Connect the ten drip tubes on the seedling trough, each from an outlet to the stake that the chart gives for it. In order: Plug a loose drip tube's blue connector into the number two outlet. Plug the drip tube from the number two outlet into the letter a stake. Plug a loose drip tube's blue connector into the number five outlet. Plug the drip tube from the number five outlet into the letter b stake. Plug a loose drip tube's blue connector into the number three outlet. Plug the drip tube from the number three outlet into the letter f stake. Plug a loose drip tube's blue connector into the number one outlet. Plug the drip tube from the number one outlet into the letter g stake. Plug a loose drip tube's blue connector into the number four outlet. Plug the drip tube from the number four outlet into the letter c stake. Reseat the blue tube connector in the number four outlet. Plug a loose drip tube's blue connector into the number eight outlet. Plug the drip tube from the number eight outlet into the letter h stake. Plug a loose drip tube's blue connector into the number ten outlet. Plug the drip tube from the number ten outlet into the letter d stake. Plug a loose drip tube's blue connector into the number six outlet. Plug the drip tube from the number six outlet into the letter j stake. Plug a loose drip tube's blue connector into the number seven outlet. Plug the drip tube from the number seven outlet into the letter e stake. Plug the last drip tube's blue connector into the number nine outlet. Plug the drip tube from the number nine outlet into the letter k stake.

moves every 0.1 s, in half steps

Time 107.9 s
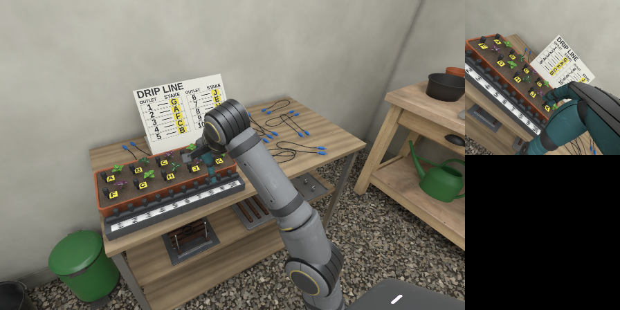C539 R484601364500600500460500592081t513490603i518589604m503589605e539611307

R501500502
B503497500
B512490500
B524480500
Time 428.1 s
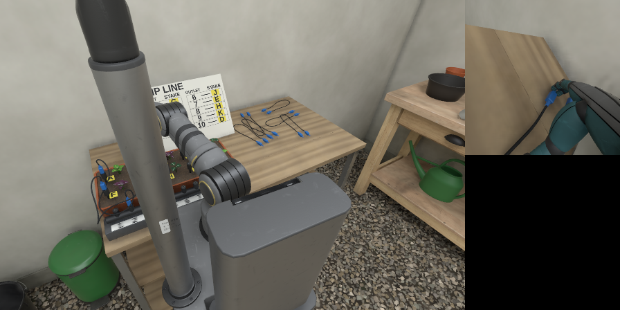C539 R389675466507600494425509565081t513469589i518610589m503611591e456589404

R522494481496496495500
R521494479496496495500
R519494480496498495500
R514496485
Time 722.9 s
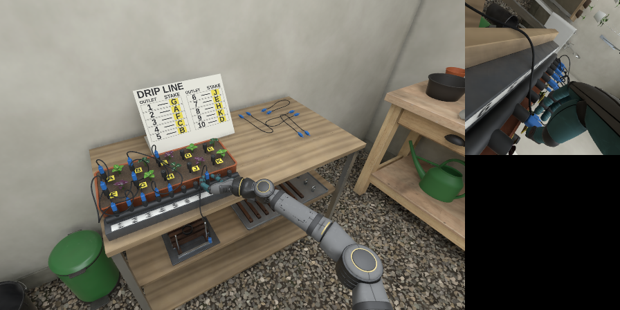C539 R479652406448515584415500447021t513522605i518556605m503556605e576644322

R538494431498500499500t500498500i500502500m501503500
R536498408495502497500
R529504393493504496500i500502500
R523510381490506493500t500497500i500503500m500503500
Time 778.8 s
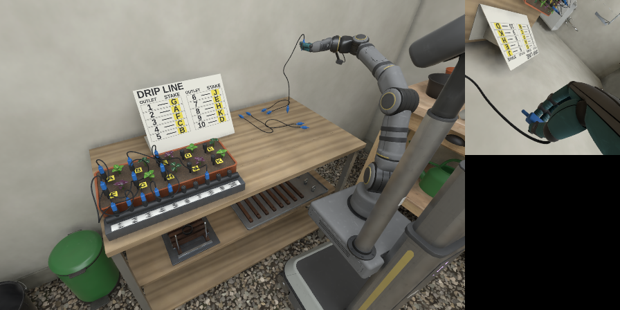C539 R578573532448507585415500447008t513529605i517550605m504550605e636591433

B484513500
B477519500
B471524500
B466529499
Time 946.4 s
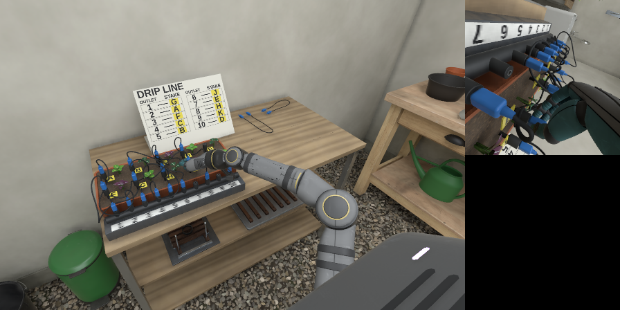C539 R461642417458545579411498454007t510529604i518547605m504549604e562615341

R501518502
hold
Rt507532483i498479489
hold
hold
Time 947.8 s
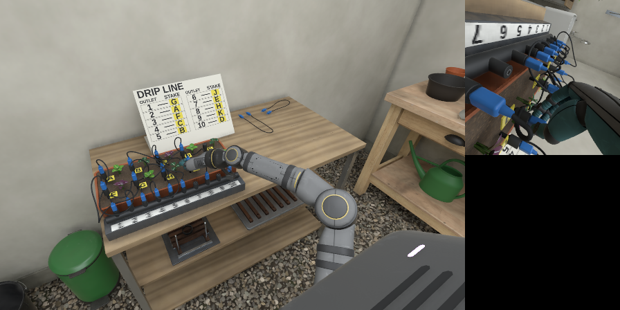C539 R461641417458546578412498453007t510529604i519547605m504549605e561614341

hold
R502498499t503517494i498489496m500494498
Rt499500500i500499500m500499500
R501500498t500499500i500501500m500501500
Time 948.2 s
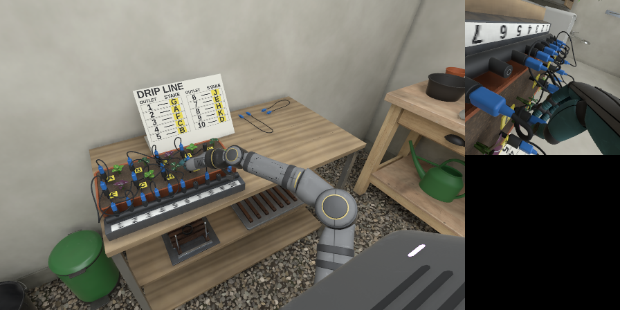C539 R461641417458546578412498453008t510528604i518548606m504550605e561614341

Rt500499500i501501500m500502500
R500500500t500499499i500502499m500502499
R500500500t500498499i500502499m500503499
Rt501495500i500507500m500505500
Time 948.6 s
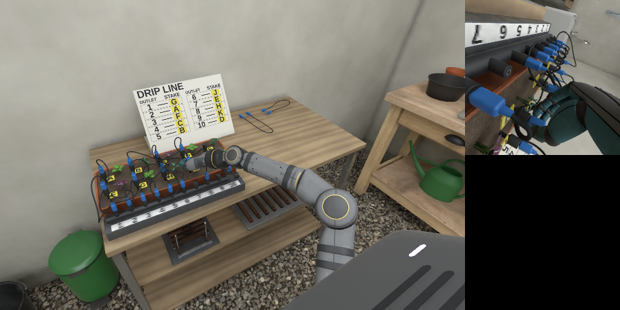C539 R461641417458546578411498454013t510526604i519550605m504552604e561614341

Rt502496500i499506500
hold
hold
Rt501500500
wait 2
R505494494
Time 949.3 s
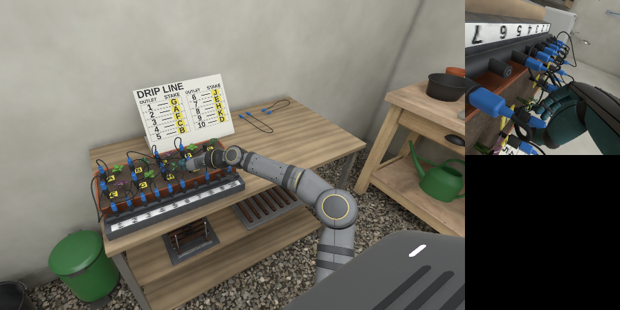C539 R461641417458546578412498453022t512522604i518556605m504556605e561614341

R510488485
R517476474
R525468464
R527456457
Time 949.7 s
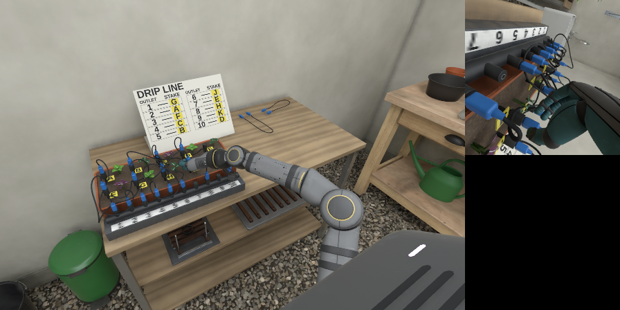C539 R463640415458546578411498454022t512522604i518556605m504556605e564612339

R530448452
R528442452
R524444453
R518454461
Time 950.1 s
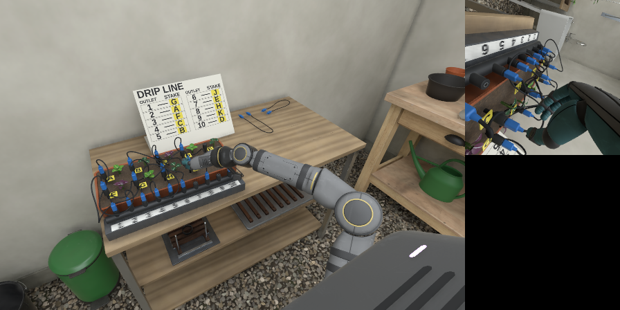C539 R467632408458546578411498454022t512522604i518556605m504556605e568606332

R512466469
R507478481
hold
hold
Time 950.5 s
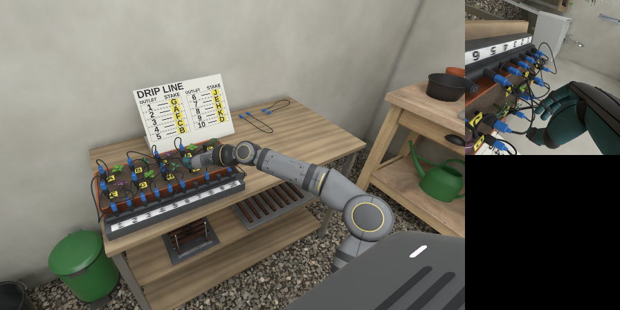C539 R469626403458546578411498454022t512522604i518556605m504556605e570603328

hold
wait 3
R501490502e499488498
R501474502e499472498
R500452500e498454499
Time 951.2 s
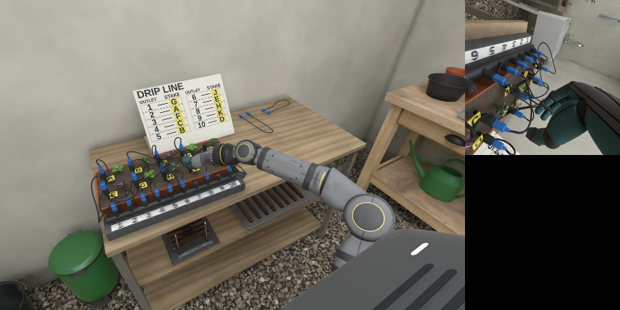C539 R469625403458546578412498453022t512522604i518556605m504556605e570602328

R500440500e499444498
R500436500e499440498
R501446502e501442502
R501462502
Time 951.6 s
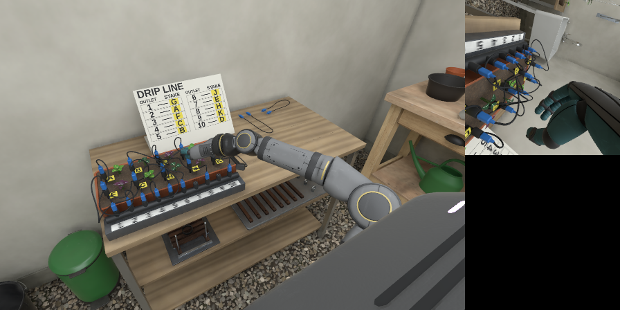C539 R469616403458546578411498453022t512522604i518556605m504556605e570593328

hold
hold
hold
R500498500
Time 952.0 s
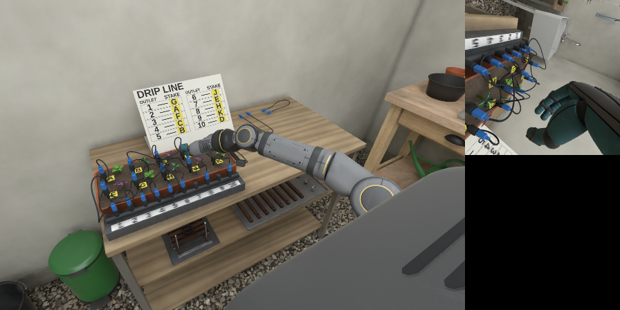C539 R469614403458546578412498453022t512522604i518556605m504556605e570591328

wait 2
R507498502496504501500
R512498505492510502500i500501500m500501500
R519498509486516502500
R527498513480524504500t501499500i500501500m500502500
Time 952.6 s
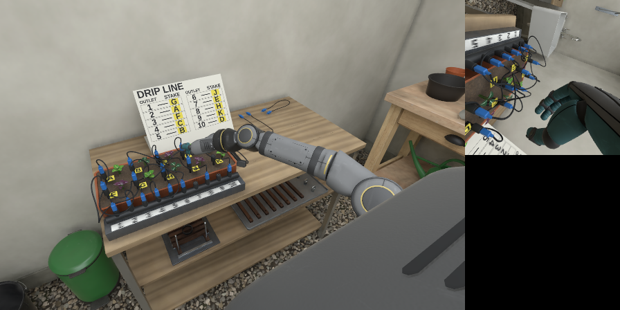C539 R471614404461549578409495458022t512522604i518557605m504557605e570590327

R532498518474530505500
R537496520471534507500t500498500i500501500
R542496521471536507500
R542496521469536507500t500498500i500502500m500501500
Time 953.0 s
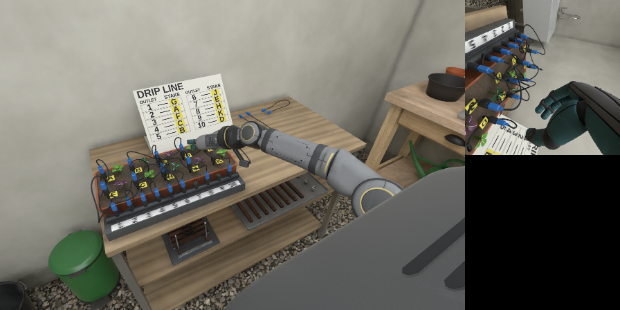C539 R476614406471558577404488473025t513520604i518558605m504558605e567585322

R542496521469538507500
R544498521468538505500i500502500m500502500
R544496521468538505500
R544496521468538505500t500498500i500501500m500502500
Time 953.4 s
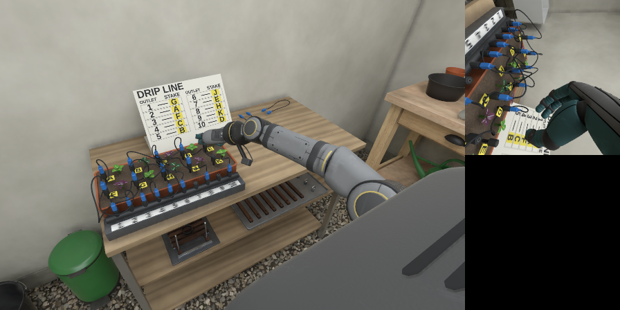C539 R483614409485570569402482497028t513519604i518560605m504560605e563581317

R544496521469538507500i500501500
R544496521469538507500t500498500i500502500m500502500
R544500521469538507500
R542502523469538507500t500498500i500502500m500502500
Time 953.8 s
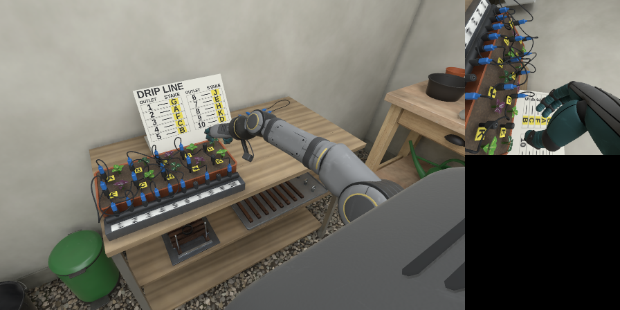C539 R490614412495581559404480519032t512517604i518562605m504562605e558578314

R542504523470538505500
R543504525470538505500t500497500i500502500m500502500
R545506524468538505500
R545508524469538507500t500497500i500502500m500502500
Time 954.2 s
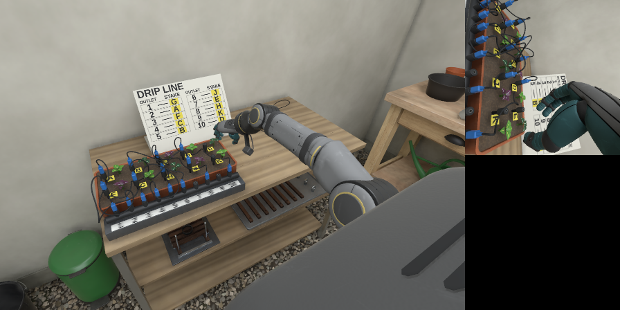C539 R497615415502589545410482541037t512515604i518564605m504564605e554578314

R547508524469538507500
R547508524469538507500i500502500m500502500
R547508524468538505500
R547510524468538505500t500498500i500502500m500502500
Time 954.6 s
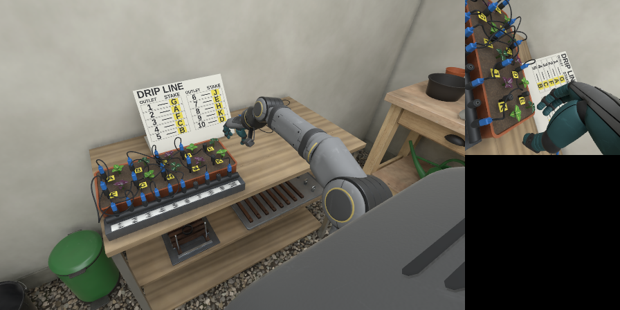C539 R504617418506596529421487560040t512513604i518566605m504566605e552579318

R543510525470536505500
R540510522474534505500i500502500
R533508520478528504500
R525506514484522503500
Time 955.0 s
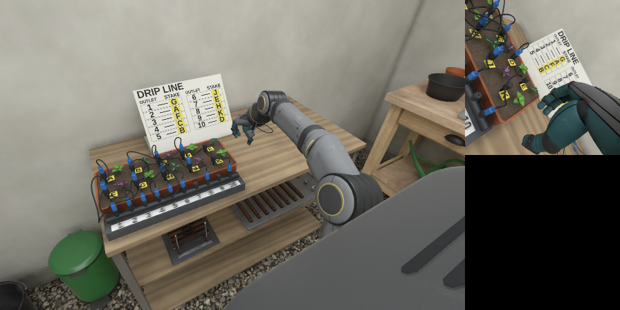C539 R509618420507599514433494574043t512512604i518568605m504567605e551582322

R515504510488514501500
hold
hold
hold
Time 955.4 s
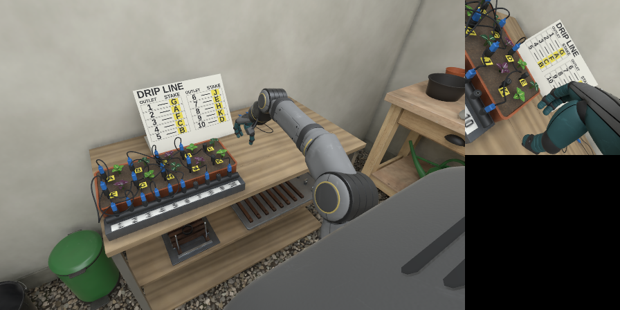C539 R511619421507599510436497577043t512512604i518568605m504567605e551583324

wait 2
B503497500
B508491500
R501500502 B514484500
B519477500
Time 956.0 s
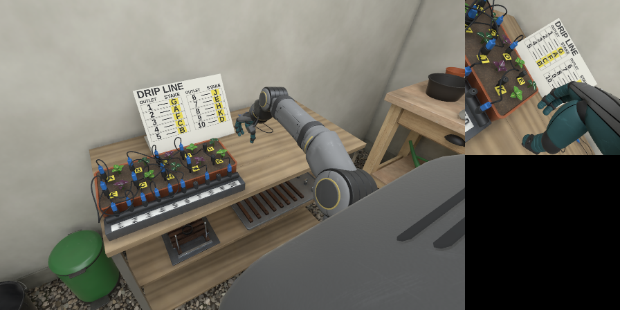C539 R512619425507599510436497577043t512512604i518568605m504567605e552583328

B524470499
B529464499
B534459499
B538455500
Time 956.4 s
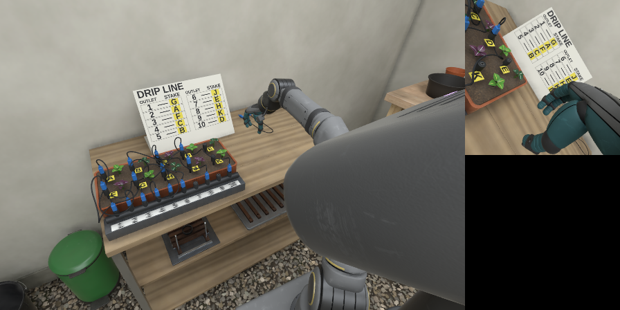C539 R521619440507599510436497577043t512512604i518568605m504567605e560583344

B542450500
B545446499
B547443499
B549442499
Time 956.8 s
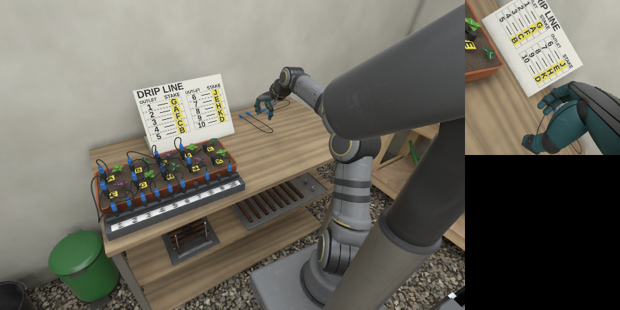C539 R531619461507599510437497577043t512512604i518568605m504567605e573583368

B550441500
B550440499
B549440499
B548442499
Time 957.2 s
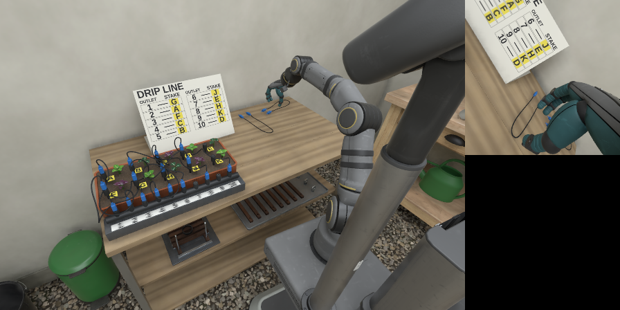C539 R547619492507599510437497577043t512512604i518568605m504567605e586583395

B546445500
B544448499
B541451499
B537456499
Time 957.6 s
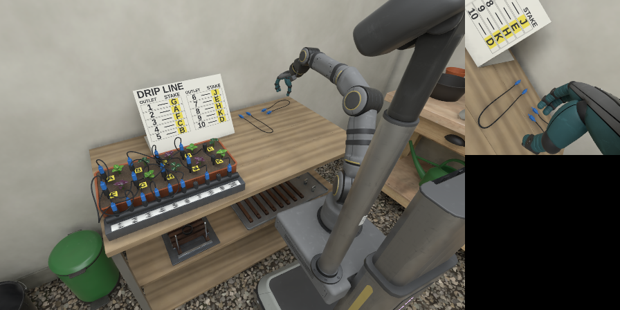C539 R559619514507599510437497577043t512512604i518568605m504567605e599583420

B532461500
B527467500
B523473500
B517479500
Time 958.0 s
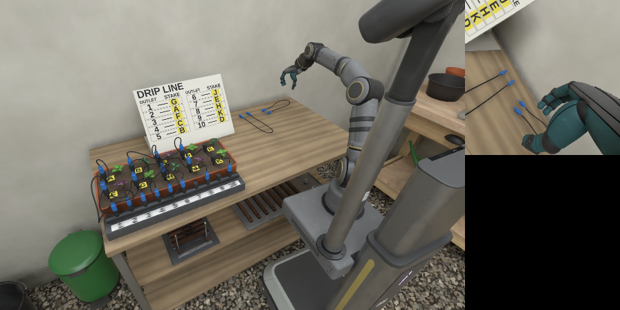C539 R568619533507599510437497578043t512512604i518568605m504567605e607583436

B512486500
hold
hold
hold
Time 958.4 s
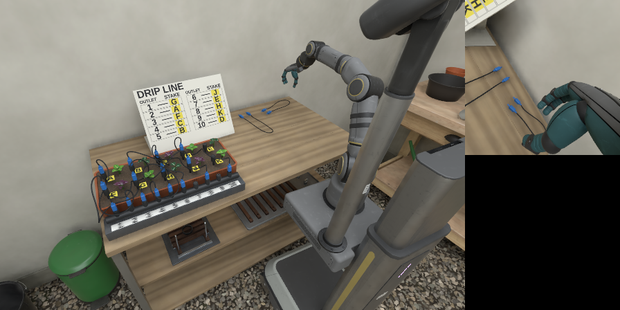C539 R570619537507599510437497578043t512512604i518568605m504567605e609583440

hold
hold
hold
R496514507
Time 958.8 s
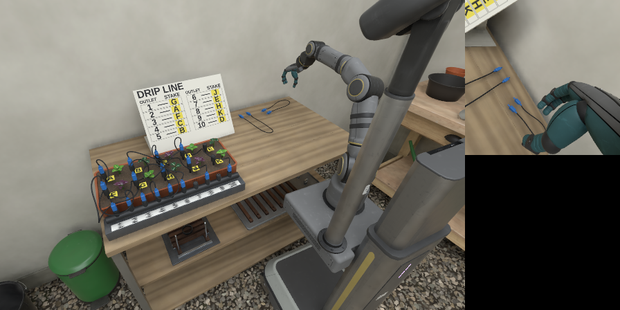C539 R570619537507599510437497578043t512512604i518568605m504567605e609583440

R489530518i500499500
R481554535
R475570549
R467590560
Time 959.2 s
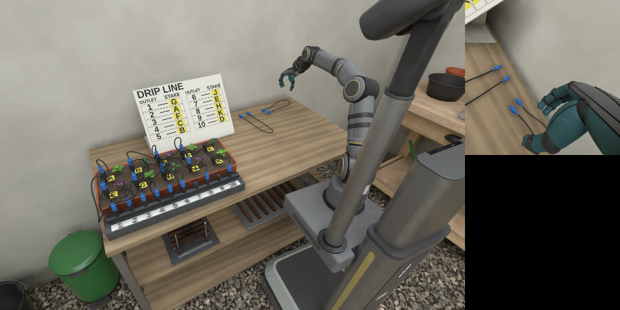C539 R567626542507599510437497577043t512512604i518567605m504567605e608586444

R464602569502500501500t501501500
R461612572i500499500m500499500
R461618572
R462622569502498501500
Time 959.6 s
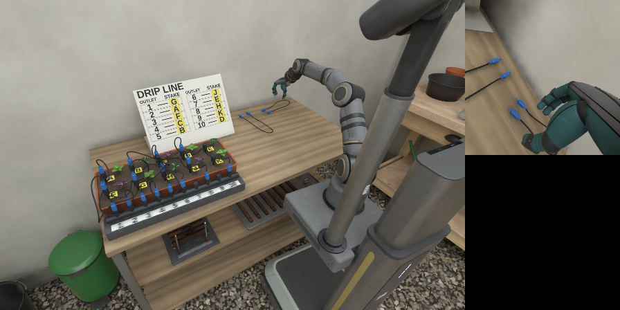C539 R562643552507599510437496577042t513512604i518566605m504567605e604596454

R465624566
R470620561
R475612555
R481594543
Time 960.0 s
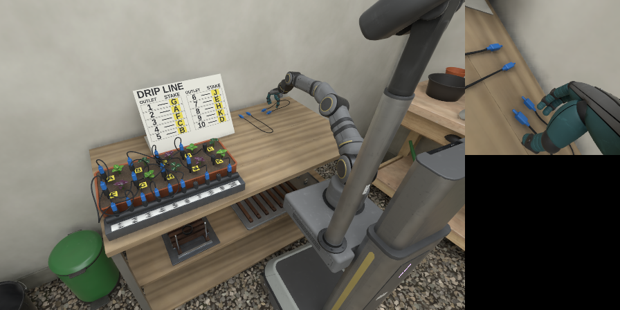C539 R557661562506599510436496577041t513512604i518566605m504566605e599611463

R487574533
R492548521
hold
hold
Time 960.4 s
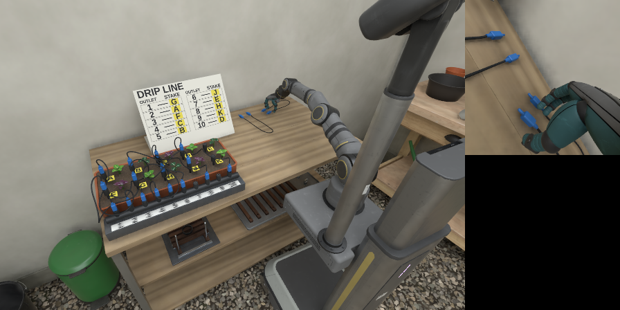C539 R556668565506599511436496577041t513512604i518566605m504566605e594623466

hold
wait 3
R500504500
R499508498
R498514499
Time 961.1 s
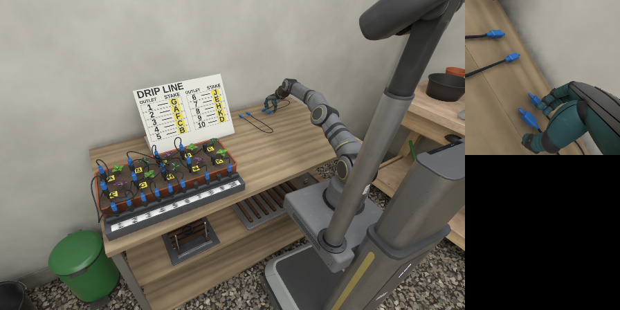C539 R556669565506599511436496577041t513512604i518566605m504566605e594624467

R500514500502502499500
R500516500
R500516500
R500514500500500500500
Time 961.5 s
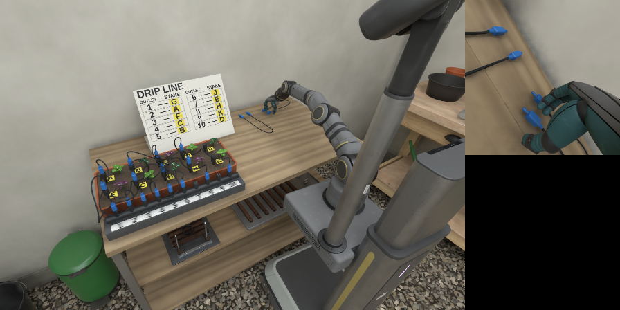C539 R555672565507599512437495577041t513512604i518566605m504566605e594623466

R500512500
hold
R500506500
hold
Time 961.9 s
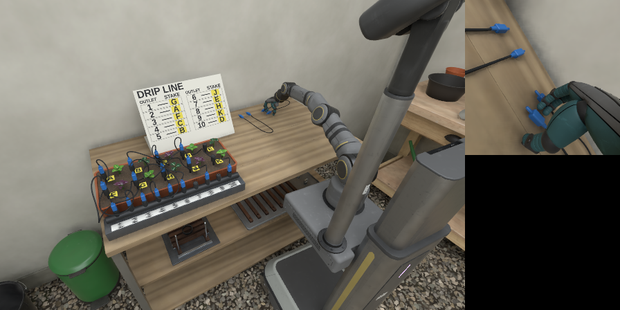C539 R555673565507599511437495577041t513512604i518566605m504566605e594624467

R500504500
R500504500
hold
R502504499t500501501
R500500500
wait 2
